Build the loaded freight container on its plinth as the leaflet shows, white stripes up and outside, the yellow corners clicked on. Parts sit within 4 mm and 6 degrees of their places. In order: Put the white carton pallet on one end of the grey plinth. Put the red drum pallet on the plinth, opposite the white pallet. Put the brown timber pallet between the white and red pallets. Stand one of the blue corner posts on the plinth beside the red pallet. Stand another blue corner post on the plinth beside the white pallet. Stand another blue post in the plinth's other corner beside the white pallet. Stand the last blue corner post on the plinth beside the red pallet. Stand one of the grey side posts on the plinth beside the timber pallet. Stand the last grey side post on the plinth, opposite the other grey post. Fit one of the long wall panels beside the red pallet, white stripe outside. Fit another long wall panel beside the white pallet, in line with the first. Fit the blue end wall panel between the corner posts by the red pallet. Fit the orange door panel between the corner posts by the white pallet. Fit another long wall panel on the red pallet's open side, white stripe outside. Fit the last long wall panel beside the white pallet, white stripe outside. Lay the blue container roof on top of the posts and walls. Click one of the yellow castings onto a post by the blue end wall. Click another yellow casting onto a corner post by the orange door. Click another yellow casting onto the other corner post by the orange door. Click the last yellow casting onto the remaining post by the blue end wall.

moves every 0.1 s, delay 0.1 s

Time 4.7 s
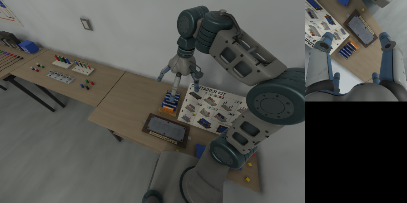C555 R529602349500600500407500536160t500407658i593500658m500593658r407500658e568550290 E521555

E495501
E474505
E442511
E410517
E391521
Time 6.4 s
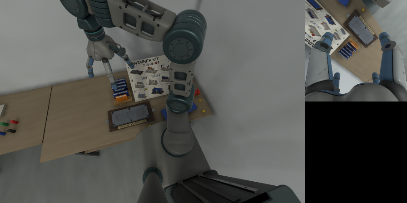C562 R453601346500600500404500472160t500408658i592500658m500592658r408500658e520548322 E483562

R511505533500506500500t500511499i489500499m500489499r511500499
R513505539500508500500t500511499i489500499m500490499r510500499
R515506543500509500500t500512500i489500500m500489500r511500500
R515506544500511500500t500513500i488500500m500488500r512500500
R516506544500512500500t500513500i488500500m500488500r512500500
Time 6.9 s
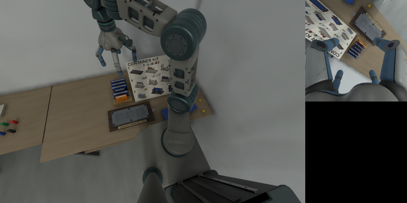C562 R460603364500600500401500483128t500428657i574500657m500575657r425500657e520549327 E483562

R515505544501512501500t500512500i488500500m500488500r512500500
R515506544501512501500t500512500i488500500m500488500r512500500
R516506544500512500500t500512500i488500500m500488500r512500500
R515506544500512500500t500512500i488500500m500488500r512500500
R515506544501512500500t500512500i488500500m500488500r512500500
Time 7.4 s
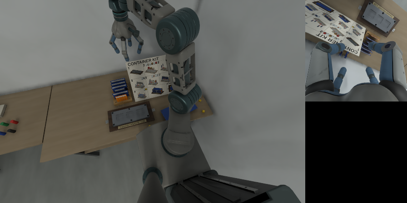C562 R468606388500600500400500505090t500447657i557500658m500557658r443500658e517552337 E483562

R515506544501511500500t500511500i488500500m500488500r512500500
R515506544501510500500t500505500i488500500m500488500r512500500
R514506542500509500500t500504500i495500500m500495500r505500500
R513505537501507501500i495500500m500495500r505500500
R510504531501506500500t500504499i496500499m500496499r504500499
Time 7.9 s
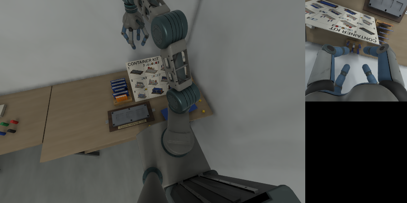C562 R476610412500600499403501525061t500461657i540500658m500541658r459500658e512560352 E483562

R507503523501504500500t500501500i497500500m500497500r503500500
R504502516t500504499i494500498m500494498r506500498
R502501508t500499500i500500501m500499500r501500500
Ri501500500m500501500r499500500
Rt500498501i502500501m500502501r498500501
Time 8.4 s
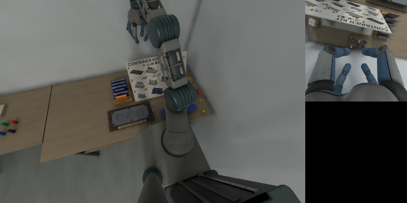C562 R480611423500600500405500531051t500465657i535500657m500535656r465500657e510566360 E483562

hold
R502501501500501500500
R512507503
R525515507e520499501
R540523511e529500501
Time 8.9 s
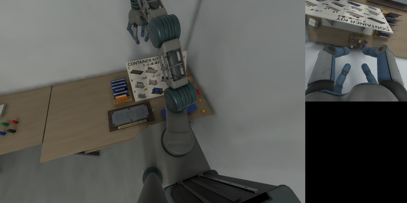C562 R482613423500600500405500531056t500463658i537500658m500538657r462500657e512566360 E483562

R550529514e534500502
R555530514e533499502
R558529513499499499500e527501503
R559529514e526504507
R558530515499500499500
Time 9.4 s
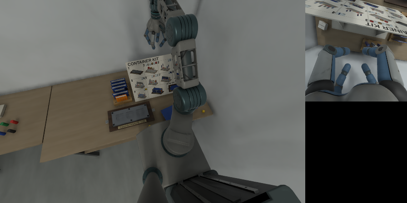C562 R508627430500600499405501531056t500463658i537500658m500538657r462500657e527566361 E483562

R557532515
R553533516499500499500
R550534517499500499500
R548535517499500499500
R547536514499500499500
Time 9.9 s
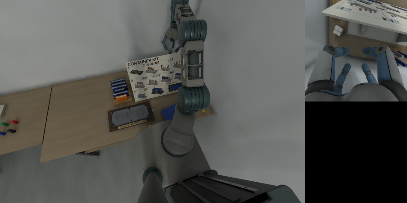C562 R537645438502600496405503531056t500463658i537500658m500538657r462500657e540574369 E483562

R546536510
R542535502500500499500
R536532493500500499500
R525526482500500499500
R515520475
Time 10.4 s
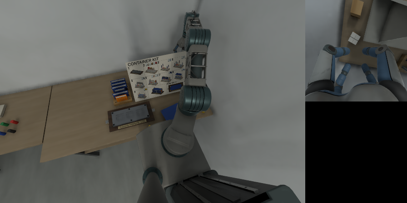C562 R561664441502600494405504530056t500463658i537500658m500538657r462500657e551585374 E483562

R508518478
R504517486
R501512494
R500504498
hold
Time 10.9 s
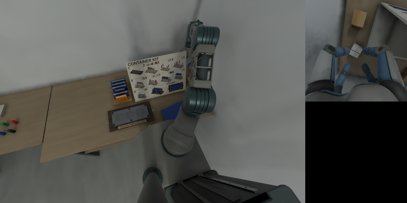C562 R566674432503600495405505530056t500463658i537500658m500538657r462500657e555580370 E483562

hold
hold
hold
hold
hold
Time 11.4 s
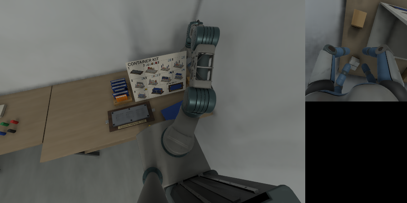C562 R566673432503600495405505530056t500463658i537500658m500538657r462500657e556580370 E483562

R494503510501495497500
R489506521503490494500
R483509529506484491500
R484511530508481490500
R489514524507484492500
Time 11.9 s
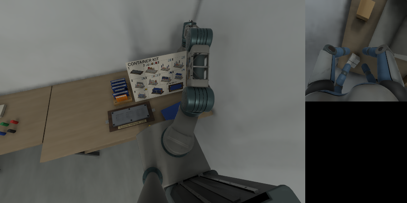C562 R562676439511599500402510518056t500463658i537500658m500537657r462500657e549584373 E483562

R495516516505490494500
R498511507503495497500
R499503502e501504500
hold
R501500500
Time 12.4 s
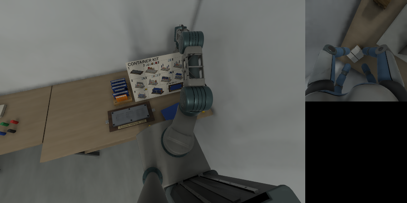C562 R559681447518598509402518502056t500463658i537500658m500537657r462500657e544588376 E483562

hold
R500502501
R501504501501500500500
R502506501
R501505500
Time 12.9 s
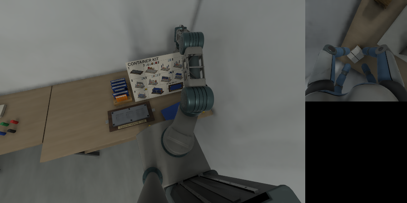C562 R559682448518598510402518502056t500463658i537500658m500537657r462500657e545589376 E483562

R501505501
R501506501
R501506501
R501505500
R501505500
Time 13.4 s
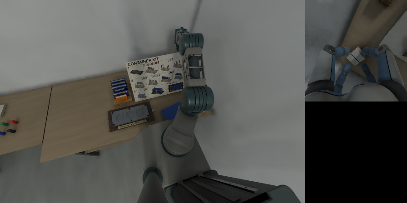C562 R560685448518598510402518502056t500463658i537500658m500537657r462500657e545591376 E483562

R501506500
R501506501
R501505501
R501505501
R501505501
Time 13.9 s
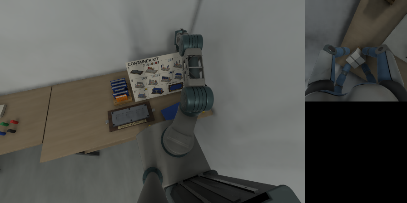C562 R561688448518598510402518502056t500463658i537500658m500537657r462500657e545593377 E483562

R500503500
hold
hold
hold
Rt500505500i495500500m500495500r505500500
hold
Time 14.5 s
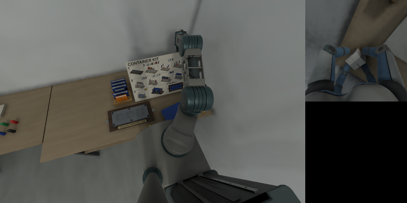C562 R561689448518598510402518502056t500463658i537500658m500537657r462500657e545594377 E483562

Rt500505500i495500500m500495500r505500500
Rt500505500i495500500m500495500r505500500
Rt500505500i495500500m500495500r505500500
Rt500505500i495500500m500495500r505500500
Rt500506500i499500500m500495500r500500499
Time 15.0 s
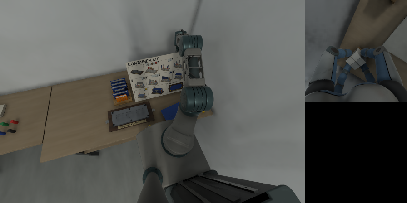C562 R561689448518598511402518502040t500471658i530500658m500530657r469500658e545594377 E483562

Rt500503498i495500498m500496498r505500498
Rt500507496i487500495m500489495r513500495
Rt500511494i481500491m500482491r519500492
Rt500512495i481500492m500481492r519500492
Ri481500492m500482492
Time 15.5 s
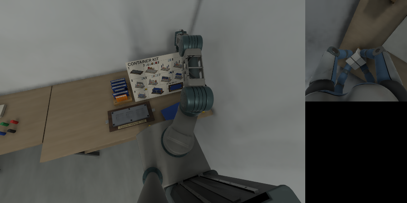C562 R561689448518598510402518502036t500473657i528500657m500528657r471500657e545594378 E483562

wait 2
R499486500
R498471499500502501500
R495456497501504503500
R493449494502506504500
R492446494502507506500
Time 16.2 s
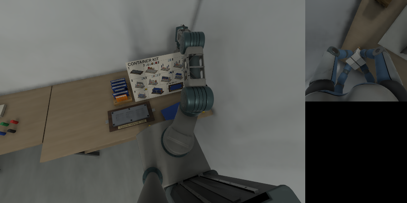C562 R560679448517598511401516505036t500473657i528500657m500528657r471500657e546587375 E483562

R492447493502507507500
R492446493502508507500
R490445492501509507500e506479481
R488446489501509507500
R487450485501509507500
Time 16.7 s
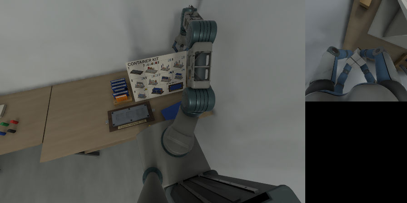C562 R554650444507599514402505519036t500473657i528500657m500528657r471500657e548571365 E483562

R482451479501510507500
R477452472500511507500
R473458464499512506500
R470466459498512504500
R469476457497511502500
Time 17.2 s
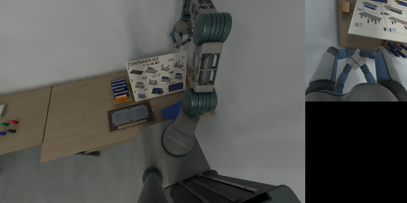C562 R542623429499599515409493540036t500474657i528500657m500528657r471500657e547556345 E483562

R470485458497511501500
R472493458497511501500
R471498457496511500500
R470504455496511499500
R469509455496511498500e497495477
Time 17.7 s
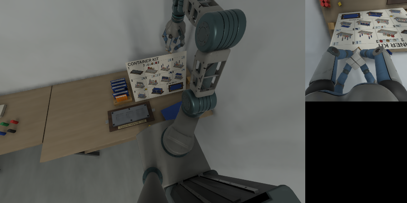C562 R528617409500599512418493556035t500474657i528500657m500528657r471500657e544549331 E483562

R470515454495512497500
R470521453495513496500
R468527452495513496500
R469531451495514496500
R471533452495514496500
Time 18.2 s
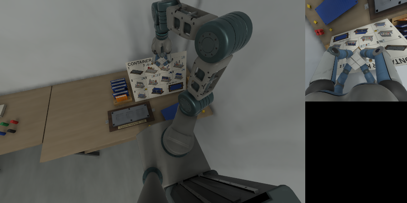C562 R512626384508600505433502574035t500474657i528500657m500528657r471500657e542547320 E483562

R470535453495513496500
R469536454495512497500
R470537455495512498500t500510496i481501491r519501492
R472539456496511499500
R472542457496511500500
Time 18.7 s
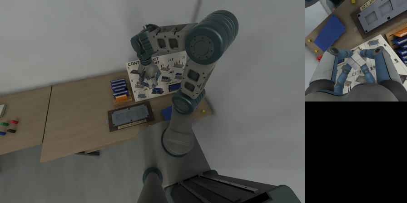C562 R496645358515599494453512587035t500474657i528500657m500528657r471500657e534547321 E483562

R472544458497510500500
R472544460497509500500
R474544464497508501500i481501492m500481492r518501493e460511513
R478542469498507501500i481501492r518501493e461514511
R487534479i481501491r518501492
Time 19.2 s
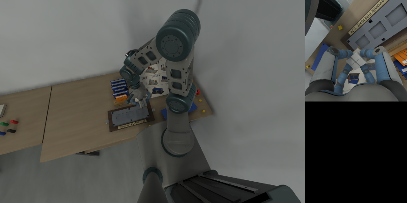C562 R482669337515598487470517594035t500474657i528500657m500528657r471500657e515550327 E483562

R492525490499502502500i481501491r519501492
R497514497i481501491r519501492
Ri481501491r518501492
R500500500i481501491r518501492
Ri481501491r519501492
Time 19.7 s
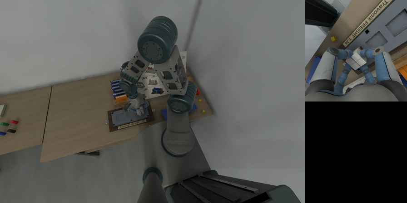C562 R478680331514598486474518595035t500474657i528500657m500528657r471500657e504554329 E483562

R499500501i481501492r519501492
R498501502501500501500i481501492r519501492
R497503503i481502492r518502492
R498504503501500501500i481502491r518502492
R499504502501500501500i481502491r518502492
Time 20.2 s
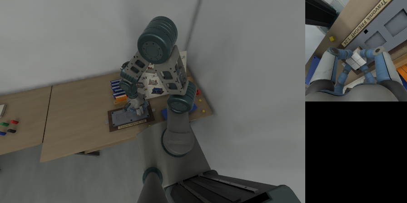C562 R477681331513598486474517595035t500474657i528500657m500528657r471500657e503555329 E483562

R500503500i481502491r518502492
R500503500t500509497i481502492m500481491r519502492
R500504500i481502492r519502492
R500504500i481502492r519502492
R500499500i481502492r518502492
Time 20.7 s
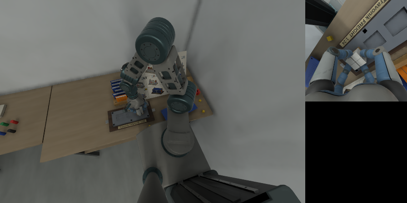C562 R477683332512598487473516595035t500473657i528500657m500528657r471500657e502556330 E483562

Ri482502492r518502492
Ri481502492r519502492
Ri481502492r519502492
Ri481502492r519502492
Ri481502492r519502492
R500498500i481502491r519502492
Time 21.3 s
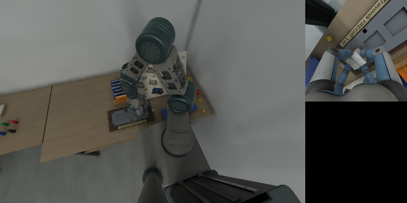C562 R477683332512598487473516595035t500474657i528500657m500528657r471500657e502555330 E483562

R500494500i481502491r518502492
R501493500i481502491r518502492
R501495500i481502492r519502492
Ri481502492r519502492
Ri481502492r519502492
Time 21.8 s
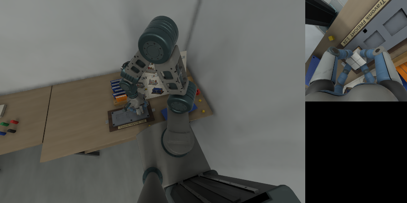C562 R477680332512598487473516595035t500474657i528500657m500528657r471500657e504554329 E483562

Ri481502491r519502492
R500501500i481502491r519502492
R500503500i481502491r519502492
R500504500i481502492m499481492r519502492
R500504500i481502492m499481492r519502492
R500504500i481502491r519502492
R500504500i481502491m499481491r519502492
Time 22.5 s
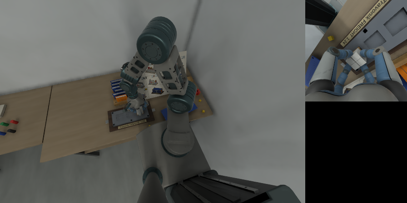C562 R477682332512598487473516595035t500474657i528500657m500528657r471500657e503555329 E483562

R500504500i481502491m499481491r519502492
R500504500i481502491m499481491r519502492
R500503500i481502491r519502492
R500502500i481502491r519502492
R500500500i481502492m499481492r518502492
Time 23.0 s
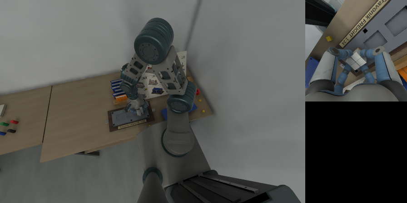C562 R477684332512598487473516595035t500474657i528500657m500528657r471500657e501556330 E483562

Ri481502492r518502492
Ri481503491r518503492
Ri481503491r518503492
Ri481503491r518503492
Ri481503491r518503492
Rt500506498i487502495m500488495r512502495
Rt500501499i497500499m500497499r503500499
Rt500498500i502500500m500502500r498500500
Rt500496500i504500500m500503500r497500500
Rt500493500i506500500m500506500r494500500
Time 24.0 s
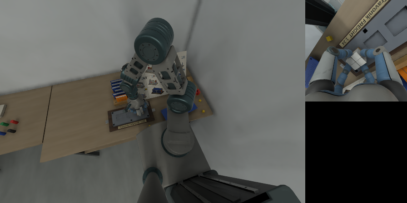C562 R477684332512598487473516595039t500472657i530500658m500530657r469500657e501556330 E483562

Rt500491500i508500500m500509500r492500500
Rt500494500i505500500m500506500r495500500
hold
hold
hold
R500496501
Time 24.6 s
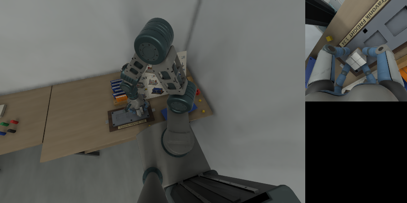C562 R477684332512598487473516595056t500463657i537500657m500538657r463500657e501556330 E483562

R498485502
R502478504
R514480508501500499500
R529486514502500498500e533495497
R545492519502499497500e540498498
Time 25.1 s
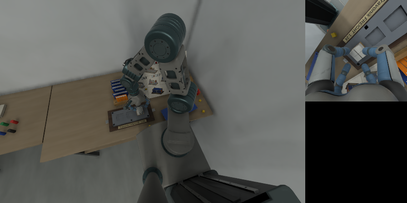C562 R481676335513599488473515595056t500463657i537500657m500538657r463500657e509552328 E483562

R557497522503499496500e541499497
R561499522504500495500e540502495
R561498523504500494500e538501494
R562498523505499494500e534500493
R562499524505499494500
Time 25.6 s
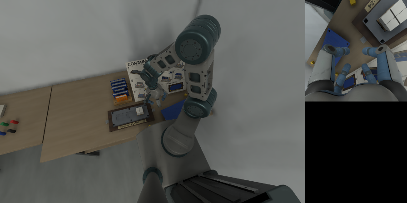C562 R511674347520598494474511596056t500463657i537500657m500538657r463500657e530552326 E483562

R562499524506500493500
R562498524506500493500
R562498524506499493500
R562498524505499494500
R562499524505500494500e525507497
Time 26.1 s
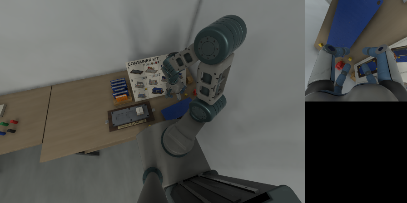C562 R549673361531595504473505596056t500463657i537500657m500538657r463500657e546551324 E483562

R561499524505500494500e525510497
R559500521505499495500e520506503
R551503521504499496500e517505508
R536508516
R522510508502500498500
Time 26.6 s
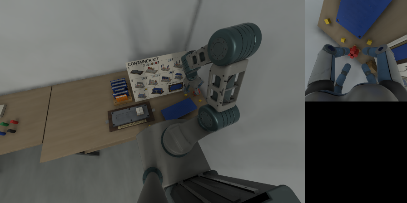C562 R576674371538592510473501596056t500463657i537500657m500538657r463500657e555555325 E483562

R508507504
hold
hold
hold
hold
hold
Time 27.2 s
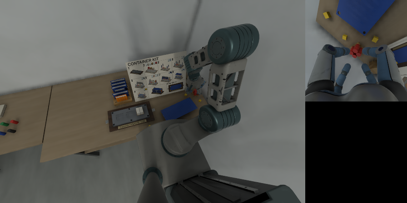C562 R579676372539591511473500596056t500463657i537500657m500538657r463500657e557557328 E483562

R500500501
hold
hold
R499500500
hold
R500500500
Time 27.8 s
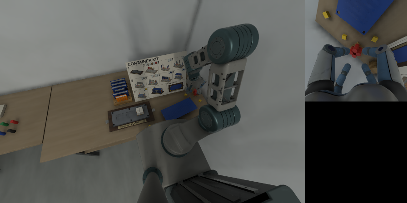C562 R579676372539591511473500596056t500463657i537500657m500538657r463500657e556557328 E483562

R503503501501504501500
R506507502503509502500
R507510503504511502500
R506510502504510502500
R504507501502506501500
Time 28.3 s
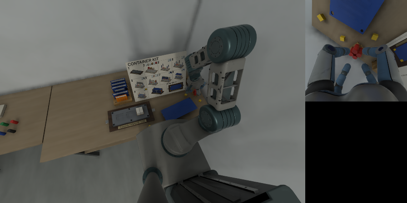C562 R581680373538592510487495599056t500463657i537500657m500538657r463500657e558559331 E483562

R501503500501502500500
hold
hold
hold
R501501501
R503503501
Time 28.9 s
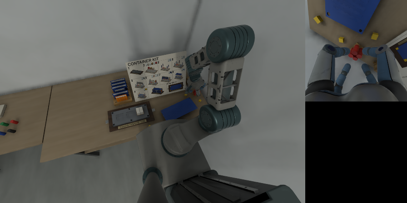C562 R582681373538592510489494599056t500463657i537500657m500538657r463500657e557559332 E483562

R503504501
R503505501
R502505500
R502506500
R502505500
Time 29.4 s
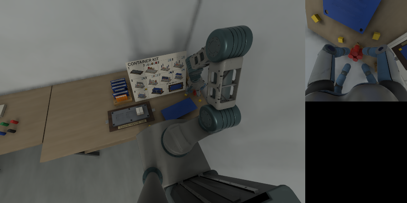C562 R583683374538592510489494599056t500463657i537500657m500538657r463500657e558561334 E483562

R502505501
R502505501
R502505501
R502505501
R503506500
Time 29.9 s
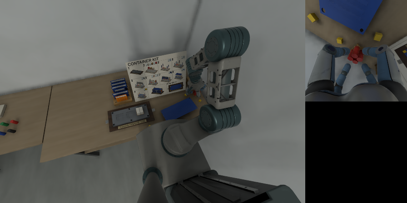C562 R584686374538592510489494599056t500463657i537500657m500538657r463500657e558563336 E483562

R503506500
R502505501
R502505501
R502505500
R502504500
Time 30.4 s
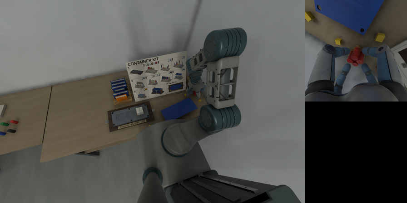C562 R586689375538592510489494599056t500463657i537500657m500538657r463500657e559565339 E483562

hold
hold
hold
Rt500504500i495500500m500496500r504500500
hold
Rt500504500i495500500m500496500r504500500
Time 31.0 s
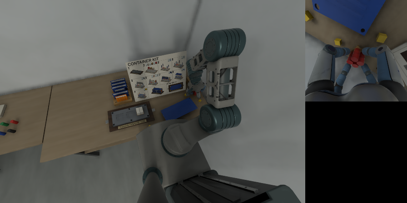C562 R586690375538592510489494599052t500465657i535500657m500536657r464500657e559565339 E483562

Rt500504500i495500500m500496500r504500500
Rt500504500i495500500m500496500r504500500
Rt500504500i500500499m500496500r499500500
Rt500504501m500496501r499500500
Rt500499500i500500499m500496500
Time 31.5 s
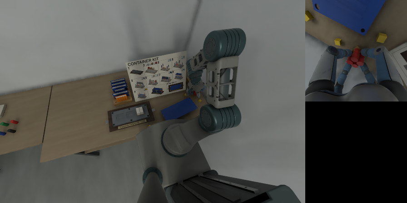C562 R586690375538592510489494599041t500471657i533500658m500530657r466500658e559565339 E483562

Rm500496500
Rt500504498i496500499m500496498r505500498
Rt500510497i489500497m500490496r512500496
Rt500514495i483500493m500484492r519500493
Ri482500493m500482492r518500493
